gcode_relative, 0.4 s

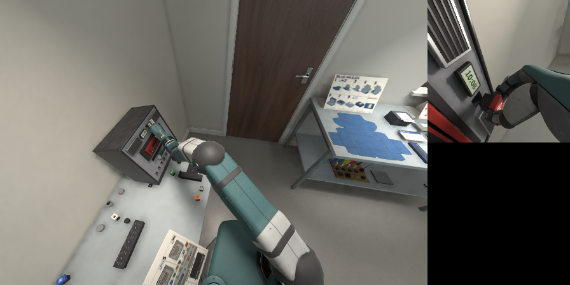R 478 690 331, 58 74 -34, 7 38 92, 24, tips 15 27 124, 21 65 125, 4 68 125. Base. Head 16 50. Camera 14 195 894, 61 18 -77, 28 -96 0

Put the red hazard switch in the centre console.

G91 G1 X-1.7 Y2.9 Z-2.1 A3.3 B0.0 C0.7 S9.7
